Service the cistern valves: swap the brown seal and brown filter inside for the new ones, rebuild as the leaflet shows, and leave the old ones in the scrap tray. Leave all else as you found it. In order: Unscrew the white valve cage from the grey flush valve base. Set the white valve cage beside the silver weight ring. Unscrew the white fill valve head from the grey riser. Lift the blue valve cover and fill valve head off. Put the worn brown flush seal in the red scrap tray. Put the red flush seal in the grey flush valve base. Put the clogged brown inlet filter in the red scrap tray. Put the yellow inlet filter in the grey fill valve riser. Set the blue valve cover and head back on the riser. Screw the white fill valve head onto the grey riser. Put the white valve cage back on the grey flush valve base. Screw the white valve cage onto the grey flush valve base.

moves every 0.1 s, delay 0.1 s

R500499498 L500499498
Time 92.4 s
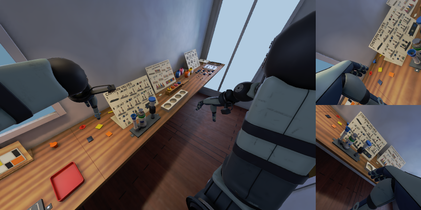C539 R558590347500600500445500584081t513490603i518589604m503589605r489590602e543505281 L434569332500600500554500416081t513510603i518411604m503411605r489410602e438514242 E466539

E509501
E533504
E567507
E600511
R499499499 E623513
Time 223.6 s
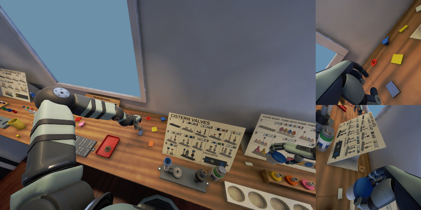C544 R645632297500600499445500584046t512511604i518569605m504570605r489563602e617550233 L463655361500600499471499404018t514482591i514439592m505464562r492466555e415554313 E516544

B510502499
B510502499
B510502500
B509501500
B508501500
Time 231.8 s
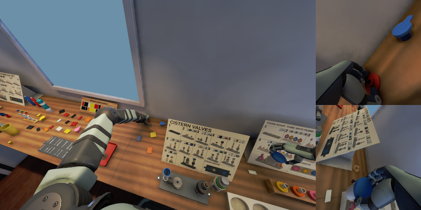C544 R645632297500600499445500584046t513511604i518569605m503570605r489563602e617550233 L474685388500600500472500404018t514482591i514440592m505464562r492466555e442585322 E516544

Li501505500
Li501505500
Lt501498500i501505500
Rt500523495 Li500505500
Rm500491498 L499500499t500501500i500501500
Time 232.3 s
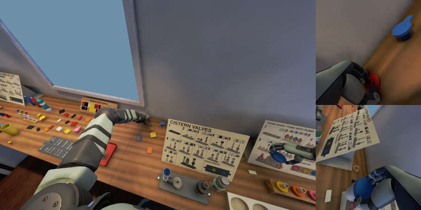C544 R645632297500600499445500584046t513511604i518569606m503570605r489563602e617550233 L474685388500600500472500404009t514477591i515447592m505464562r492466555e442585322 E516544

L499501499t500495497i501505497m500500499r500500499
Lt501489494i502510494m500500497r500500497
Lt502484493i503514492
L499501499t501486494m500500497
Rt501522496m500492499 Lt502485493i503515492m500500497r500500498
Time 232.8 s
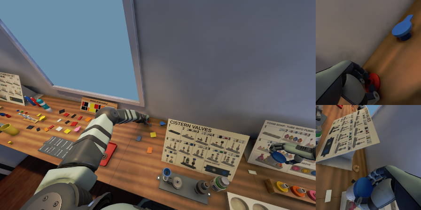C544 R645632297500600499445500584046t512511604i518569606m503570605r489563602e617550233 L474685388500600500472500404008t514476590i515448591m505463560r492466553e443585322 E516544

Lr500500498
Rt501521496 Lm500500497r500500498
Rt500520496i500488498
Rt500519496 Lm500500498r500500498
Ri500489499
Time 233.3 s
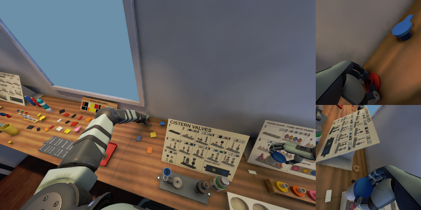C544 R645632297500600499445500584046t512511604i518569605m503570606r489563602e617550233 L474685389500600500472500404007t515476590i515448591m505463555r492466550e443586322 E516544

Rt501518497m501493499 Lt501485493m500499498r500499498
Ri499490499 L499499499
L499496499
L499491499
L499483499r500499499
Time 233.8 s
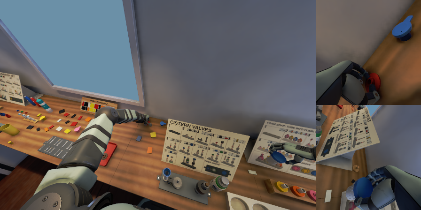C544 R645632297500600499445500584046t512511604i518569605m503570606r489563602e617550233 L474685388500600500472500404008t515476590i515448592m505462553r492465548e442585322 E516544

L498478500
Rt501520497i499489499 L498477500
L498481500
L498488500
Rt501521496m500492498
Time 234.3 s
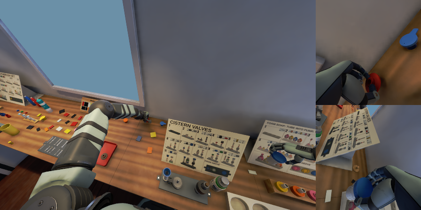C544 R645632297500600499445500584046t512511604i518569605m503570606r489563602e617550233 L474675389500600500472500404008t515475590i515448592m505462553r492464547e440576323 E516544

Rt501522496i499488499 L499499499
hold
hold
Rt502523495i499487498
B498500500
B496499500
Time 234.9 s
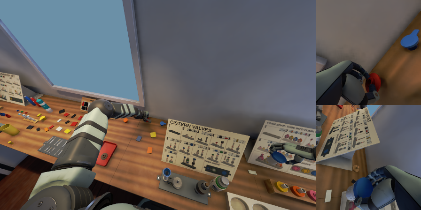C544 R645632297500600499445500584046t512511604i518569606m503570605r489563602e617550233 L474674389500600500472500404008t515475590i515448592m505462553r492464547e439575322 E516544

B495499500
Rt501521496 B494499500
B492499500
Rt500520496i500488499 B491498501
Rt500519497i500489499m501493499 B491498501
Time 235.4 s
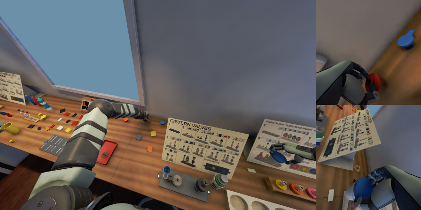C544 R645632297500600499445500584046t513511604i517569605m503570605r489563602e617549232 L474674389500600500472500404008t515475590i515448592m505462553r492464547e439575322 E516544

B490498500
Rt500518497 B489499500
Rt501519497 B489499500
B490498500
Rt501521496i499488499m500492499 B491498500
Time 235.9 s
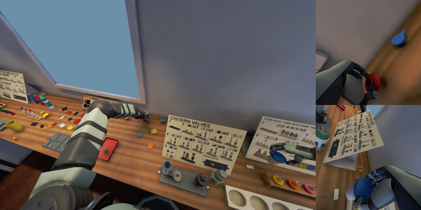C544 R645632297500600499445500584046t512511604i518569605m504570605r489563602e617550233 L474674389500600500472500404008t515475590i515448592m505462553r492464547e439575322 E516544

B491499501
Rt501522496 B492499501
B493499500
B495499500
B496499500
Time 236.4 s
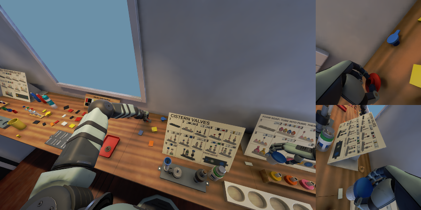C544 R645632297500600499445500584046t512511604i518569606m503570605r489563602e617550233 L474674389500600500472500404008t515475590i515448592m505462553r492464547e440576322 E516544

hold
hold
B499500500
B497500500
B495499500
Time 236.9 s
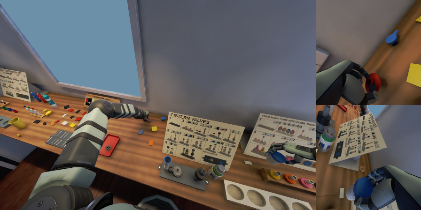C544 R645633297500600499445500584046t512511604i518569606m503570605r489563602e617550233 L474674389500600500472500404008t515475590i515448592m505462553r492464547e439576322 E516544

B494499500
B493499500
B492499500
B491498501
B490498501
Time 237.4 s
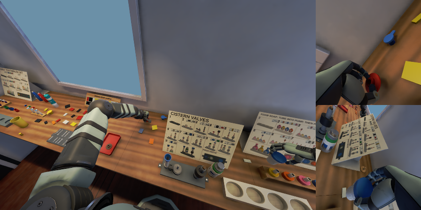C544 R645632297500600499445500584046t512511604i518569606m503570605r489563602e617550233 L474674389500600500472500404008t515475590i515448592m505462553r492464547e439575322 E516544

B490498500
Lt500485493i503516490m500500499 B490498500
B490498500
B490499501
B490499500
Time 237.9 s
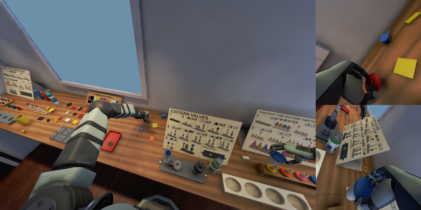C544 R645632297500600499445500584046t512511604i518569606m503570605r489563602e617550233 L474674389500600500472500404008t514475590i515448592m505462553r492464547e439575322 E516544

B491499500
B493499500
B494499501
B496499500
Rt502521496 B497499500
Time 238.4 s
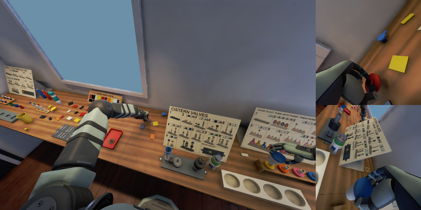C544 R645632297500600499445500584046t512511604i518569606m503570605r489563602e617550233 L474674389500600500472500404008t514475590i515448592m505462552r492464547e440576323 E516544

hold
hold
B498500500
B496499500
B495499500
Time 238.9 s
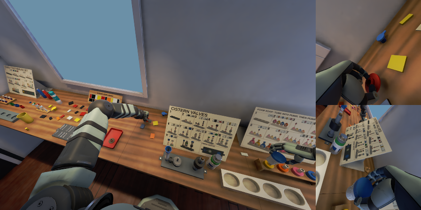C544 R645632297500600499445500584046t513511604i518569606m503570605r489563602e617550233 L474674389500600500472500404008t514475590i515448592m505462552r492464547e439575322 E516544

B494499500
B492499500
B491498501
B490498501
B490499500
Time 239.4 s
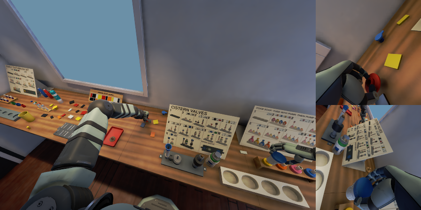C544 R645632297500600499445500584046t513511604i518569606m503570605r489563602e617550233 L474674389500600500472500404008t514475590i515448592m505462552r492464547e439575322 E516544

B489499500
B490498500
B490498501
B491498500
B491499500
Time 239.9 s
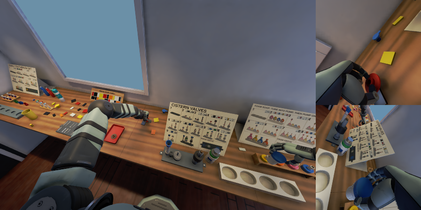C544 R645632297500600499445500584046t513511604i518569606m503570605r489563602e617550233 L474674389500600500472500404008t514475590i515448592m505462552r492464547e440575323 E516544

B492499500
B493499501
B495499500
B497499500
hold
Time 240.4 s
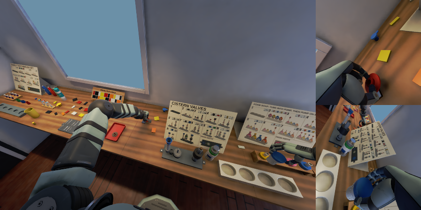C544 R645632297500600499445500584046t513511604i518569606m503570605r489563602e617550233 L474674389500600500472500404008t514475590i515448592m505462552r492464547e440576323 E516544

hold
B498500500
B497500500
B495499500
B494499500
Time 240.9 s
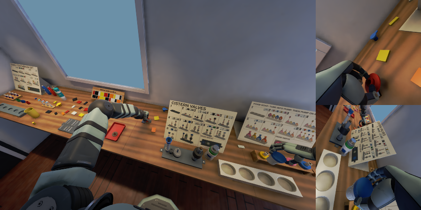C544 R645633297500600499445500584046t513511604i518569606m503570605r489563602e617549232 L474675388500600500472500404008t514475590i515448592m505462552r492464547e439575322 E516544

B492499500
B491499500
B490498501
B490498501
B490498500
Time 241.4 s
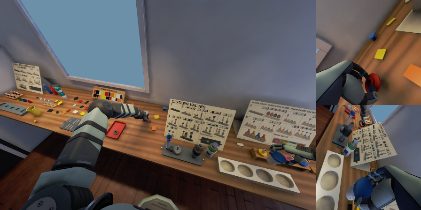C544 R645632297500600499445500584046t513511604i518569606m503570605r489563602e617550233 L474674389500600500472500404008t514475590i515448592m505462552r492464547e439575322 E516544

B490498500
B490498500
Rt500520496 B490499501
B491499500
B492499500
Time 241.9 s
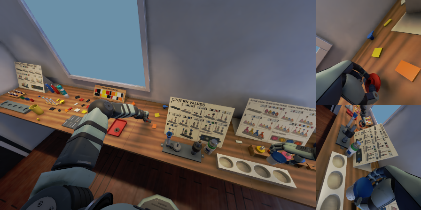C544 R645633297500600499445500584046t512511604i518569606m503570605r489563602e617550233 L474674389500600500472500404008t514475590i515448592m505462552r492464547e439575322 E516544

B493499500
B494499501
B496499500
hold
B499500500
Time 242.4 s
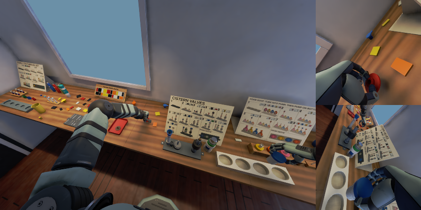C544 R645632297500600499445500584046t512511604i518569606m503570606r489563602e617550233 L474674389500600500472500404008t514475590i515448592m505462552r492464547e440576323 E516544

B498499500
B495499500
B493499500
B492499501
B492498501
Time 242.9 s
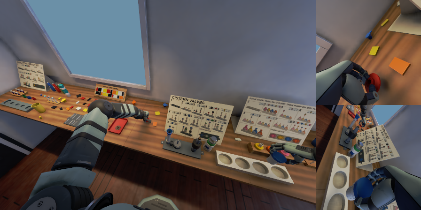C544 R645633297500600499445500584046t512511604i518569606m503570606r489563602e617549232 L474675388500600500472500404008t514475590i515448592m505462552r492464547e439575322 E516544

B492499500
B495499500
hold
hold
hold
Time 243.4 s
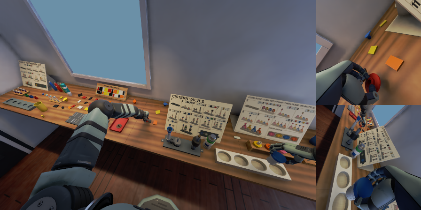C544 R645632297500600499445500584046t512511604i518569606m503570606r489563602e617550234 L474674389500600500472500404008t514475590i515448592m505462552r492464547e440576323 E516544

hold
hold
hold
hold
hold
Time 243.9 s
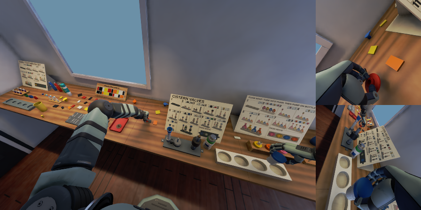C544 R645632297500600499445500584046t512511604i518569606m503570606r489563602e617550233 L474674389500600500472500404008t514475590i515448592m505462552r492464547e440575322 E516544

L499498499
L500490499
L500479500500499500500
L499465499
L498455498500498500500
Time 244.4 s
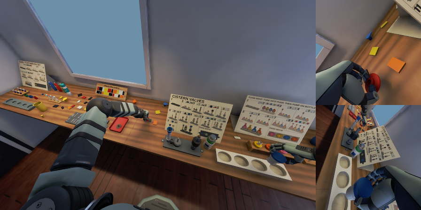C544 R645632297500600499445500584046t512511604i518569606m503570606r489563602e617550233 L474670389500600500472500404008t514475591i515448592m505462552r492464547e439572322 E516544

L498448498
L499445498500498500500
L504447493500498500500
L511454487499498500500
L522468478499498500500e505478493
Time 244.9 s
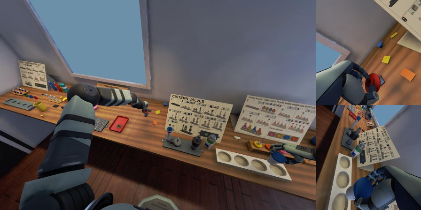C544 R645632297500600499445500584046t512511604i518569606m503570606r489563602e617550233 L475644388500600500476500403008t514475591i515448592m505462552r492464547e434552318 E516544

L531481471500497500500
L537492467500497500500
L540498466500497500500
Rt502520497 L542501464
L543501463500498500500
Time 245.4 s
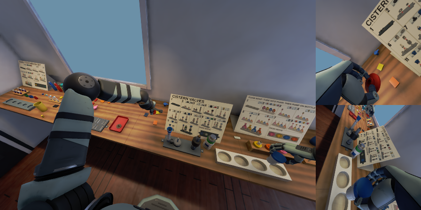C544 R645632297500600499445500584046t512511604i518569606m503570606r489563602e617550233 L491635373500600500480500402008t514475591i515448592m505462552r492464547e442543316 E516544

L543500463500498500500
Ri499489499 L542499465499497500500
Rt501519497 L541499466
Rt501520496m501492498 L539500466500498500500e540505493
Rt501521496i499488498 L539505467500497500500
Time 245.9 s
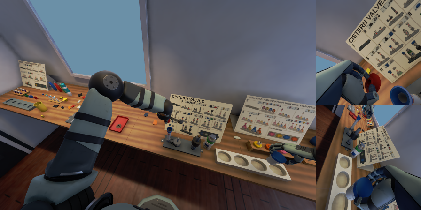C544 R645632297500600499445500584046t513511604i518569606m503570606r489563602e617549233 L514635355500600499484499401008t514475591i515448592m505462552r492464547e462541313 E516544

L537511470500497500500
Rt501522495i499487498 L529524476500497500500
L519535483500497499500
L508541491
Rt501522496 L501540495500498500500
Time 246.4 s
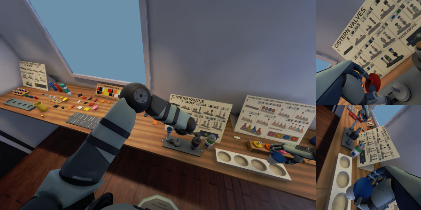C544 R645633297500600499445500584046t513511604i518569605m504570605r489563602e616549233 L531645341500600499490499401008t514475591i515448592m505462552r492464547e481550310 E516544

L497531498
Rt500521497i499488499 L498520499
L499509499
Rt500519497i499489499m500493499
hold
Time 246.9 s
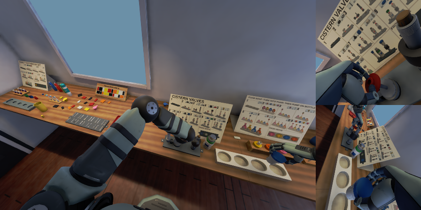C544 R645633297500600499445500584046t512511604i518569605m504570605r489563602e616549233 L531659340499600499491499400008t514475591i515448592m505462552r492464547e486561310 E516544

hold
Rt501522496i499488499m501492499 L498502500501500499500
L497505500
hold
Ri499487498 Lt501486494i504516489
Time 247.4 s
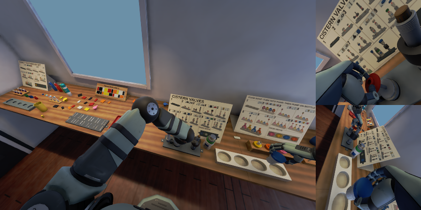C544 R645633297500600499445500584046t512511604i517569605m504570605r489563602e616549233 L531661340500600500491500400008t514475591i515448592m505462552r492464547e486562310 E516544

hold
L499499499
L499500499
L499502499500499500500
L498504500
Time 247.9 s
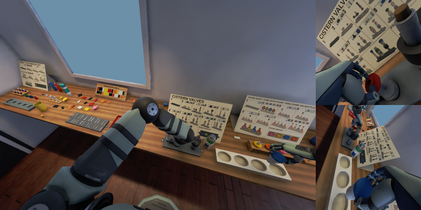C544 R645633297500600499445500584046t512511604i517569605m504570605r489563602e616549233 L531661340500600500492500400008t514476591i515448591m505462552r492464547e486562310 E516544

Rt501521496i500488499m500492498 L498506500
L499506500
L500506500
L499507500499500500500
L499509500
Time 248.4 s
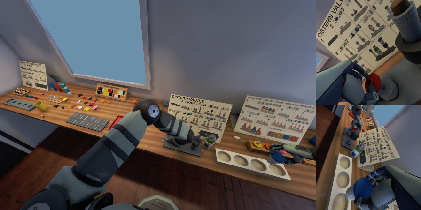C544 R645632297500600499445500584046t512511604i518569605m504570605r489563602e617550234 L532664341500600500492500400008t513476591i515449591m505462552r492464547e487564311 E516544

L499506501500500498500
L498505500
L498505500500500497500
L498506500i503515490
L498505499500500498500t501491497i502511494r500499499
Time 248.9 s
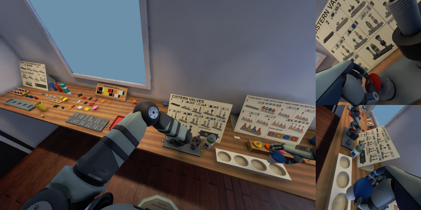C544 R645633297500600499445500584046t512511604i518569605m504570605r489563602e616550233 L531668341503600499492499400008t513476591i515449591m505462552r492464547e486567311 E516544

L498505499t501492497i502510494
L499505499t501491496i502511493
L499505499
L499505500
L499505500
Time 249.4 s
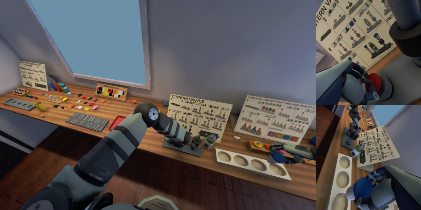C544 R645633297500600499445500584046t512511604i518569605m504570605r489563602e616549233 L531671340504600499492500400008t513476591i515449591m505462552r492463546e486569311 E516544

L499505500t501489495i503512492
L499506500t501487495i503513492
L500506500t502486494i502515491
L500506500t503485493i500515490
L499505500i503515490
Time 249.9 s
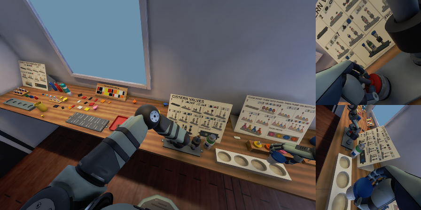C544 R645633297500600499445500584046t512511604i518569605m504570605r489563602e617550233 L531674340504600499492499400008t513476591i515449591m505462552r492463546e487572311 E516544

L499503500
L499502500
hold
hold
Rt502522496 L499500500
hold
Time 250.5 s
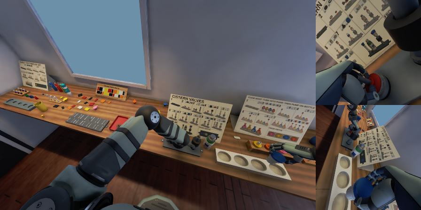C544 R645633297500600499445500584046t512511604i518569605m504570605r489563602e617550234 L532674341504600499492500400008t514476591i516449591m505462552r492463546e487572311 E516544

hold
hold
L499499499
hold
hold
hold
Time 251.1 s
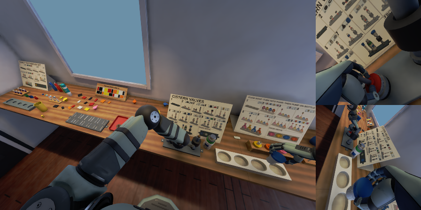C544 R645633297500600499445500584046t513511604i518569605m504570605r489563602e616550233 L531674340504600499492500400008t514476591i516449591m505462552r492463546e487572311 E516544

hold
hold
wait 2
Lt502486494i502514492
Lt501493498i501507497
Lt500501500i501500500
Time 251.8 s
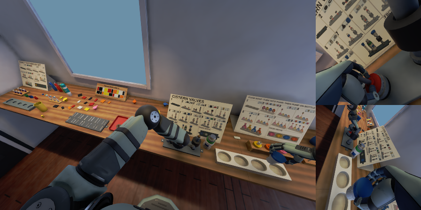C544 R645633297500600499445500584046t513511604i518569605m504570605r489563602e616549233 L531674340504600499492500400008t514476591i516449591m505462552r492463546e487572311 E516544

Li501499500
Lt500501500
Lt500501500i500499500
Lt500502500i500498500
Lt499507500i499493499m500500502r500501501
Lt499508500i498492500m500503504r500502505
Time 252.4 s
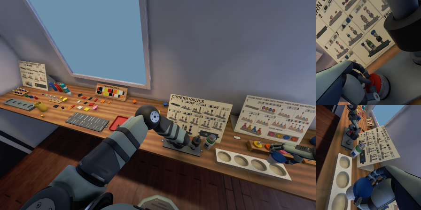C544 R645633297500600499445500584046t513511604i518569605m504570605r489563602e616549233 L531674340504600499492500400011t514478591i516447592m505462552r492463546e487572311 E516544

Li498494500m500500506r500503505
Lt500503499m500502507r500502506
L499497499t500499499m500499509r500501505
L499494500t501498500m500499508
L499487500t501497500m500498506
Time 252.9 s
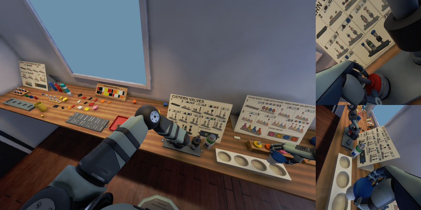C544 R645633297500600499445500584046t513511604i518569605m504570605r489563602e616549233 L531674340504600499492500400021t513485590i514439591m505465561r492467553e487572311 E516544

L498479500m500498504
L498472498500500501500t500498500m499500500
L500468497500500502500m500501497
L501471497500500503500m500501496
L501478498500500503500
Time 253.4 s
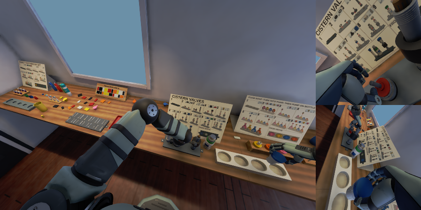C544 R645633297500600499445500584046t513511604i518569605m504570605r489563602e616549233 L531663340503600499492500400019t514482591i514439591m505463566r492466555e486563310 E516544

L500487498
Lm500500499
hold
hold
L499499499i500500501
Lt500503504i500495506m500500505
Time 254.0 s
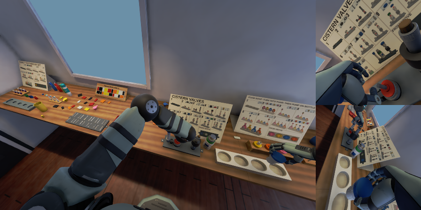C544 R645633297500600499445500584046t513511604i518569605m504570605r489563602e616549233 L532657340500600499492499400018t514482591i514439591m505463562r492466555e486558309 E516544

Lt500511512i501486513m499496522
Lt502522513i502477512m499476538
Lt501525508i505479506m500455536
Lt499517502i505489501m501453521
Lt498508499i504495499m501470505
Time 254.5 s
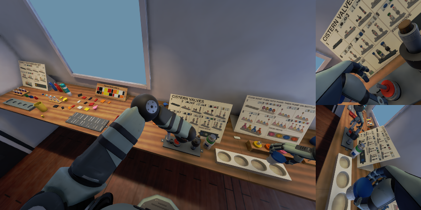C544 R645633297500600499445500584046t513511604i518569605m504570605r489563602e616549233 L532657340500600499492499400069t515505604i517414605m504434604r492466555e486558309 E516544

Lt498503499m501485499
hold
Lt499496501i500501500m500501500
L498493499500501500500t500491501i500505501m500507500
L498484499500503500500t500488501i500508501m500510500
